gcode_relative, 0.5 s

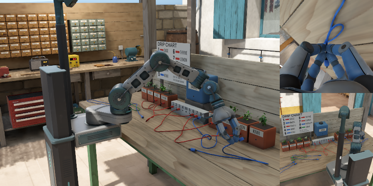R 510 -547 922, 6 -53 -85, 97 23 -8, 6, tips 0 -12 159, 11 0 158, 0 13 156, -13 0 157. Base. Camera -435 -1427 1466, 45 86 -24, 88 -48 -3

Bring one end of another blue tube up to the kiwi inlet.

G91 G1 X64.9 Y9.4 Z-26.6 A0.2 B15.9 C24.5 S0.0
